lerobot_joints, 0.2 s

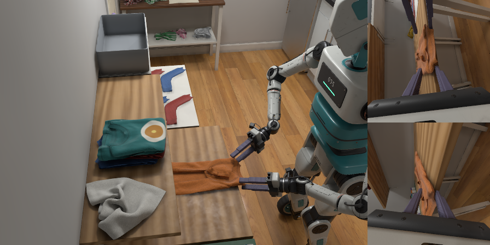R joints 30 38 -89 99 -54 -44 25, 483 -55 783, 85 43 -31, -35 0 -94, 43. L joints 29 45 -88 100 -60 -42 32, 484 100 782, 85 -42 -31, -34 0 -94, 42. Torso joints 400. Base. Camera 896 1024 2006, -11 -74 -66, -99 15 0
{"right_j1.pos": 30.0, "right_j2.pos": 38.4, "right_j3.pos": -89.0, "right_j4.pos": 99.5, "right_j5.pos": -54.2, "right_j6.pos": -44.0, "right_j7.pos": 25.1, "right_grip.pos": 34, "left_j1.pos": 29.3, "left_j2.pos": 44.6, "left_j3.pos": -88.4, "left_j4.pos": 100.4, "left_j5.pos": -59.7, "left_j6.pos": -41.5, "left_j7.pos": 31.8, "left_grip.pos": 33, "t1.pos": 399.6, "forward.pos": 0.0, "left.pos": 0.0, "turn_left.pos": 0.0}

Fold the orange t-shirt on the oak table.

{"right_j1.pos": 30.8, "right_j2.pos": 39.1, "right_j3.pos": -88.8, "right_j4.pos": 101.7, "right_j5.pos": -51.9, "right_j6.pos": -44.6, "right_j7.pos": 22.8, "right_grip.pos": 30, "left_j1.pos": 31.2, "left_j2.pos": 45.4, "left_j3.pos": -89.7, "left_j4.pos": 102.8, "left_j5.pos": -57.0, "left_j6.pos": -42.6, "left_j7.pos": 30.0, "left_grip.pos": 30, "t1.pos": 400.0, "forward.pos": 0.2, "left.pos": 0.0, "turn_left.pos": 0.0}
